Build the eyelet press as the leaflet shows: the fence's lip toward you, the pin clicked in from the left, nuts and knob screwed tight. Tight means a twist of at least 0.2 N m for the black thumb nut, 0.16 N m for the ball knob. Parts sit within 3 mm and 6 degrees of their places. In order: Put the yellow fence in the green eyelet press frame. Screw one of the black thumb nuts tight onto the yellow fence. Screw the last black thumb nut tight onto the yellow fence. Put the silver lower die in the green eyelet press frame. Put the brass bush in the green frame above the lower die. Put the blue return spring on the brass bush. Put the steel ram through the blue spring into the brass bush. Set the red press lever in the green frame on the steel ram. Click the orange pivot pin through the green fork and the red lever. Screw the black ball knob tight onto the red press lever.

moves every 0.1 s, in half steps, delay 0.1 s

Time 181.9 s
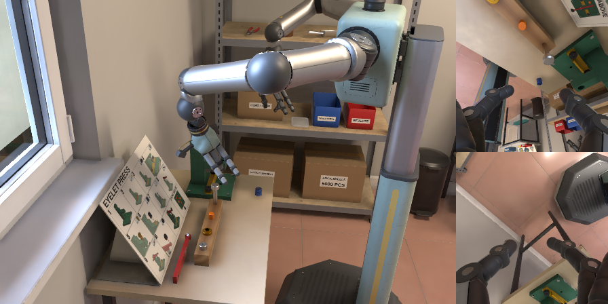C528 R548684705499600499567500426039t500471645i523602629m500527647r477602629e599584750 L491680561530590531440492580056t500544645i523398629m500470647r477398629e527585497

L488566414506472486500t500490500e506536492
L487568412506472486500t500489500
L486566415508470485500t500497499m500507498
L488568414508470485500t500490498i500503502m500518495r500503502
L489564418506470486500t500498500i500500499m500499500r500500499
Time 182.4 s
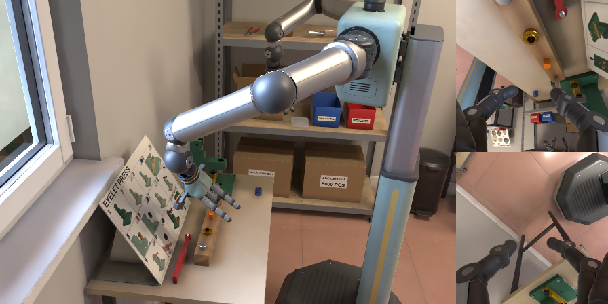C528 R548684705499600499567500426039t500471645i523602629m500527647r477602629e599583750 L487699537532582547419497559039t500533645i523398629m500476646r477398629e526595498

L488560420506472486500t500499500i500499499m500497501r500499499
L490548436506478490500t500499501m500490503
L494534458503484495500m500495501
L500516477
L502502493500498500500
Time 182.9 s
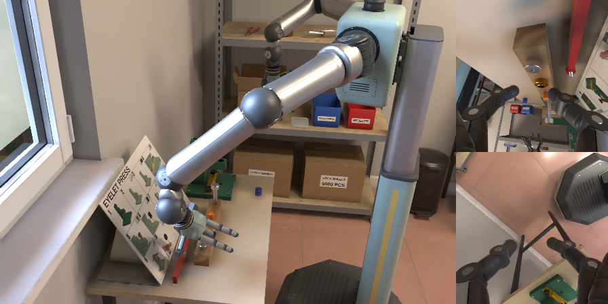C528 R548684705499600499567500426039t500471645i523602629m500527647r477602629e599583750 L484713520530576557409504542037t500529645i523397629m500474647r477397629e521606506

hold
hold
hold
hold
L503496503
hold
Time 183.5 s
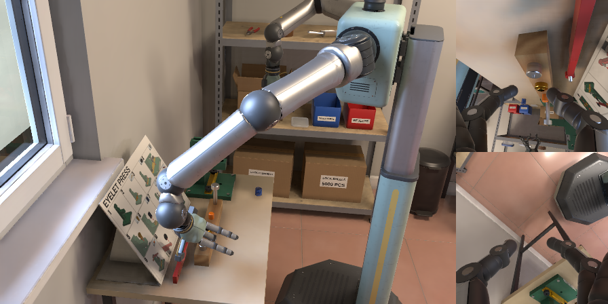C528 R548684705499600499567500426039t500471645i523602629m500527647r477602629e599583750 L484713520529576557409504541037t500529645i523397629m500474647r477397629e521606506

hold
hold
L504514505
L504532507
L504538507
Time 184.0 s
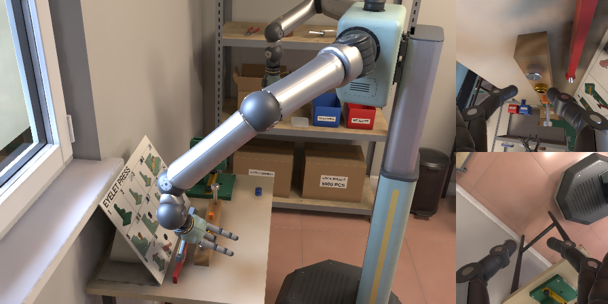C528 R548684705499600499567500426039t500471645i523602629m500527647r477602629e599583750 L484717521530576557409504542037t500529645i523397629m500474647r477397629e521609507

L503532503
L502518501
hold
hold
hold
